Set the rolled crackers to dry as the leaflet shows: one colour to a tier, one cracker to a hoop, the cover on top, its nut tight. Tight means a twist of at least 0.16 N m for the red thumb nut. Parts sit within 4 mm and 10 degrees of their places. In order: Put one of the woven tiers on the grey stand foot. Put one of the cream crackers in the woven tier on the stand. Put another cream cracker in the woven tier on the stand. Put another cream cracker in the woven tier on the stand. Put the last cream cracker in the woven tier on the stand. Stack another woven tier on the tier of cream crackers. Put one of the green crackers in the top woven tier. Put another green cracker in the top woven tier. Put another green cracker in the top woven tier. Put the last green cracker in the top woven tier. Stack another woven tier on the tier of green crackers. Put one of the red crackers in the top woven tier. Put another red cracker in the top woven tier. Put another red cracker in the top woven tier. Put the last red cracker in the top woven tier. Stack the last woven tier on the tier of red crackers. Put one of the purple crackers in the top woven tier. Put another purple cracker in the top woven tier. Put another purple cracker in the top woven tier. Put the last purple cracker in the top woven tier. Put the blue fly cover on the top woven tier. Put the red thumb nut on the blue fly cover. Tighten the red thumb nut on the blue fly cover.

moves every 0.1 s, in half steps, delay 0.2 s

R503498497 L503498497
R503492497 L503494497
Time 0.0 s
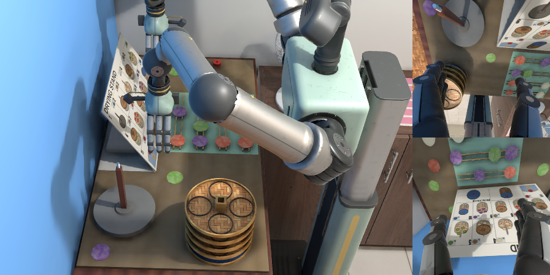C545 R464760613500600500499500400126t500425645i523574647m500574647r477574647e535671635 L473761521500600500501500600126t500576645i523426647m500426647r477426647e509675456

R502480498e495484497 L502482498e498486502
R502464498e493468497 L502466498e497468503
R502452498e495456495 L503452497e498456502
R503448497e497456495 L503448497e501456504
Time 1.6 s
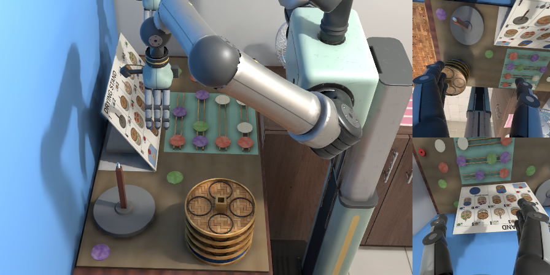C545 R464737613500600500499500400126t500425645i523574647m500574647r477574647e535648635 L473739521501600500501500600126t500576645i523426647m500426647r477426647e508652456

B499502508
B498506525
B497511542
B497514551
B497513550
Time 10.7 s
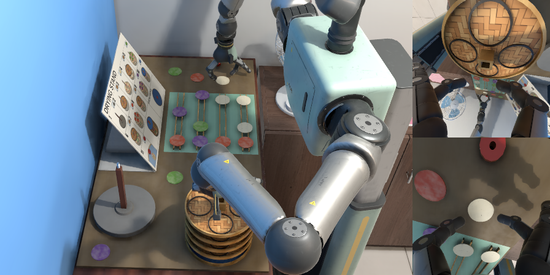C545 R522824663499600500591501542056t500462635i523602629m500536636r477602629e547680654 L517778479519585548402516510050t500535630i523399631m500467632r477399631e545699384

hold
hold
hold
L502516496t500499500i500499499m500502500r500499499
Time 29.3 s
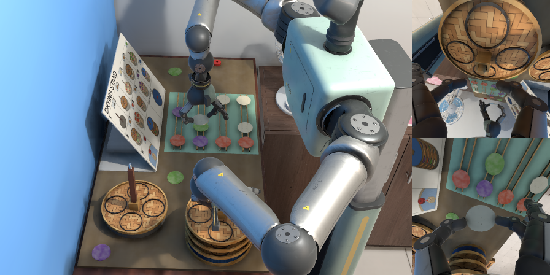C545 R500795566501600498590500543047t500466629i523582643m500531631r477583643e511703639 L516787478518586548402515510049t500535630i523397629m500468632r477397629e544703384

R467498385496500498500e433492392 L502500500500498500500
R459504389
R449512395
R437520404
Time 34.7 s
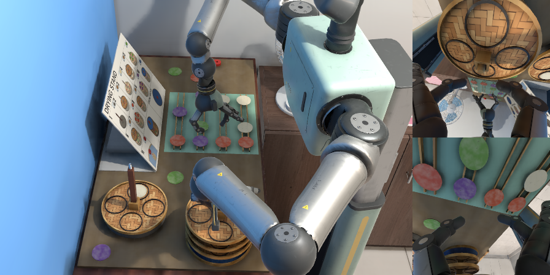C545 R513810576514598484591493541056t500462635i523602629m500536637r477600631e522708647 L516787479518586549402515509049t500535630i523397629m500468632r477397629e543703384

R590534560496500502500
R585530548498502502500
R573526536500502504500
R555524525502500506500
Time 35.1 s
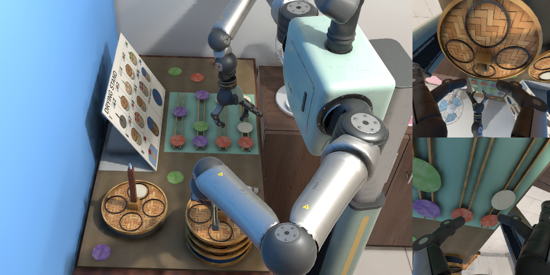C545 R531817590514597481591495541056t500462635i523602629m500536637r477600631e549710659 L516787479518586549402515509049t500535630i523397629m500468632r477397629e543703384

R536522515504500506500
R518514508504500504500
R506504502
hold
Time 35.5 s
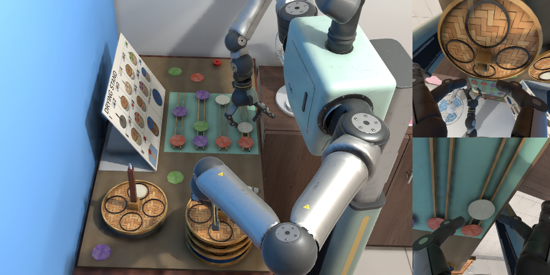C545 R542823595510598482592497540056t500462635i523602629m500536637r477600631e563709661 L516787479518586549402515509049t500535630i523397629m500468632r477397629e543703384

hold
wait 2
R502498496
hold
R502500496
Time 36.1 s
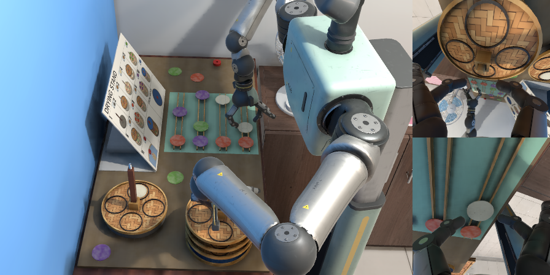C545 R541823595510598483592498540056t500462635i523602629m500536637r477600631e563709661 L516787479518586549402515509049t500535630i523397629m500468632r477397629e543703384

R502500498
hold
hold
R500512504e484496498
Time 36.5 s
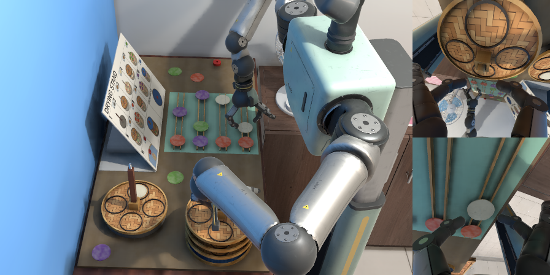C545 R541823594510598483592498540056t500462635i523602629m500536637r477600631e562709661 L516787479518586549402515509049t500535630i523397629m500468632r477397629e543703384

R498522506500500502500e474496499
R500522502
R504516498
R502506498
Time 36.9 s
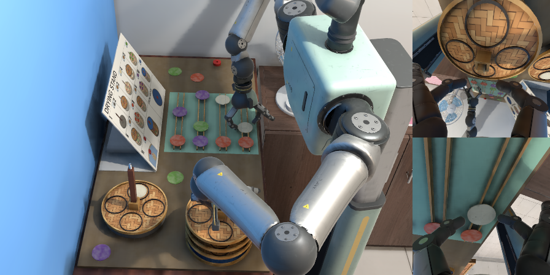C545 R541826595510598483592498540056t500462635i523602629m500536637r477600631e559708661 L516788479518586549402515509049t500535630i523397629m500468632r477397629e543703384

R506506500t500502498m500498498r500502498
R504506498t500502500m500498500
R502506498t500503499i500497503m500495499r500499500
Rt500502497i500501500m500498496r500503497
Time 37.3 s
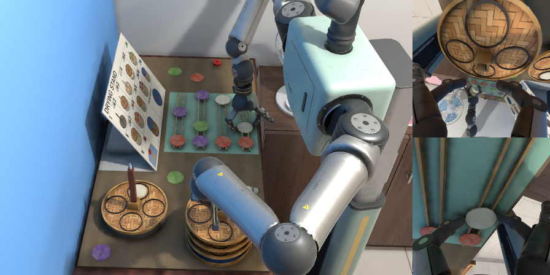C545 R541828595509598483592498540054t500463634i523602629m500535636r477600631e558709660 L516787479518586549402515509049t500535630i523397629m500468632r477397629e543703384

R502504498t500502499m500499500
Rt500502501i500498502m500496500r500503497
Ri500494505m500495501r500499501
Rt500502500i500493506m500493498r500496503
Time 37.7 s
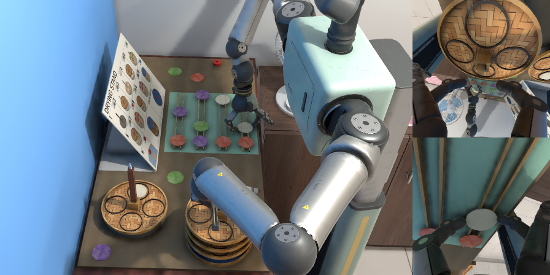C545 R541829595509598483592499540052t500465632i523602630m500535635r477599633e557709660 L516787479518586549402515509049t500535630i523397629m500468632r477397629e543703384

Rt500503500i500493505r500496503
Ri500494504r500496503
R502498500i500495503m500495498r500495503
R496486500i500494504
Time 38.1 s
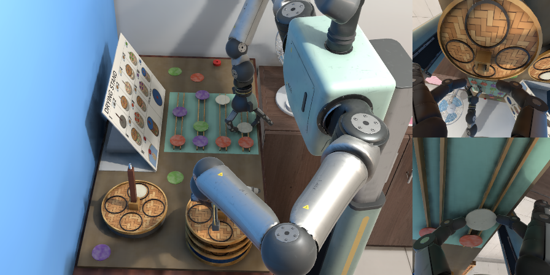C545 R541829595509598483592499540051t500465632i523594636m500533635r477594636e557709660 L516787479518586549402515509049t500535630i523397629m500468632r477397629e543703384

R486474498i500493504r500496502
R466462495t500504499r500495503
R446456487i500496502m500496499r500494503
R423454472i500496502
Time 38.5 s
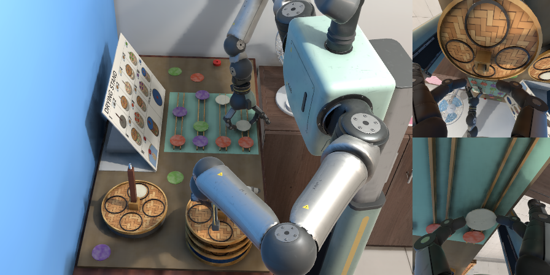C545 R539825595509598483592499540051t500464633i523587641m500533634r477589639e558709660 L516787479518586549402515509049t500535630i523397629m500468632r477397629e543703384

R413456458500502500500
R419464454500506500500
R427470454502514500500
R433472448502528500500r500499501
